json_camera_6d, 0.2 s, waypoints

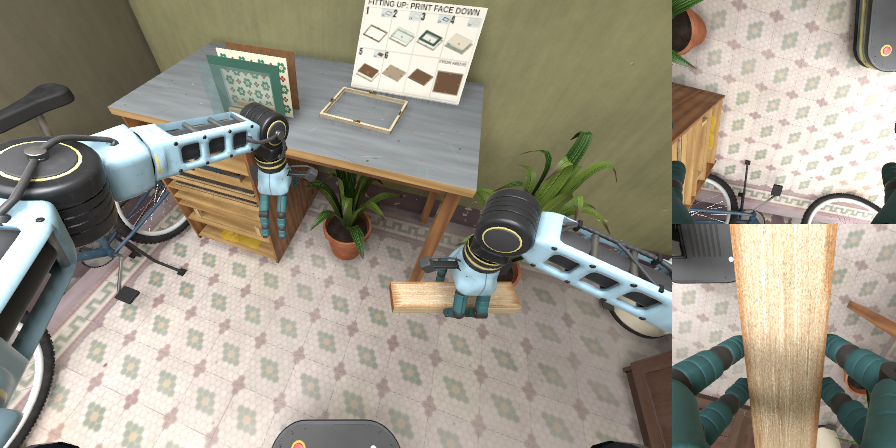R 225 136 550, 0 63 78, 0 -78 63, 47, tips 18 -31 130, 19 32 131, -19 32 131, -19 -31 131. L -129 -37 688, 0 62 78, -9 78 -62, 112, tips 19 81 121, 19 -81 121, -19 -81 121, -19 81 121. Base. Head 0 51. Camera 1430, 0 -62 -78
{"right": {"position": [0.225, 0.136, 0.550], "rotation": [-1.000, 0.000, 0.003, 0.002, -0.780, 0.626], "gripper": 0.047, "thumb": [0.018, -0.031, 0.130], "index": [0.019, 0.032, 0.131], "middle": [-0.019, 0.032, 0.131], "ring": [-0.019, -0.031, 0.131]}, "left": {"position": [-0.129, -0.037, 0.688], "rotation": [0.996, 0.070, -0.058, -0.091, 0.779, -0.620], "gripper": 0.112, "thumb": [0.019, 0.081, 0.121], "index": [0.019, -0.081, 0.121], "middle": [-0.019, -0.081, 0.121], "ring": [-0.019, 0.081, 0.121]}, "base": [0.000, 0.000, 0.000], "head": [-0.001, 0.899]}

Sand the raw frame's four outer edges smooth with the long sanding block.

{"right": {"position": [0.225, 0.135, 0.551], "rotation": [-1.000, 0.002, 0.000, -0.002, -0.781, 0.625], "gripper": 0.033, "thumb": [0.018, -0.010, 0.124], "index": [0.019, -0.002, 0.118], "middle": [-0.019, -0.002, 0.118], "ring": [-0.019, 0.003, 0.118]}, "left": {"position": [-0.128, -0.037, 0.690], "rotation": [0.996, 0.064, -0.057, -0.086, 0.782, -0.618], "gripper": 0.112, "thumb": [0.019, 0.081, 0.122], "index": [0.019, -0.081, 0.122], "middle": [-0.019, -0.081, 0.122], "ring": [-0.019, 0.082, 0.122]}, "base": [0.013, 0.002, -0.009], "head": [-0.004, 0.896]}
